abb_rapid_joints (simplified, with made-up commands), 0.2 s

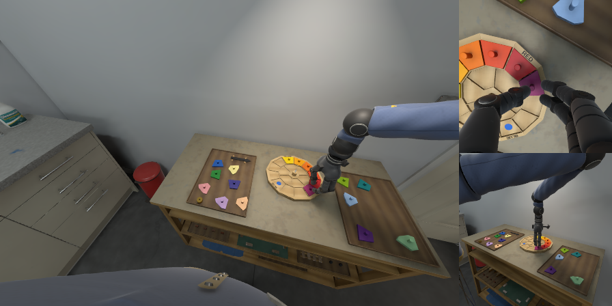R joints 110 39 -126 117 -63 3 -45, 669 -219 78, 1 0 -100, -88 -48 0, 17, tips 0 -21 177, 15 19 178, -15 19 178. Torso joints 710. Base. Camera 133 24 709, 67 25 -70, 35 -94 0
MoveAbsJ [109.9,39.1,-125.7,117.2,-62.9,3.1,-44.6], v10, fine, tool0;
g_MoveTo 17.3;
Set_thumb [0.0,-20.7,176.9];
Set_index [15.2,19.3,178.2];
Set_middle [-15.2,18.8,177.8];
Set_torso [710.5];
Set_base [0.0,0.0,0.0];

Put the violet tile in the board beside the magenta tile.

MoveAbsJ [110.3,41.5,-125.4,118.7,-64.1,2.8,-37.4], v150, fine, tool0;
g_MoveTo 17.9;
Set_thumb [0.0,-20.6,176.9];
Set_index [15.2,19.5,178.2];
Set_middle [-15.2,19.0,177.8];
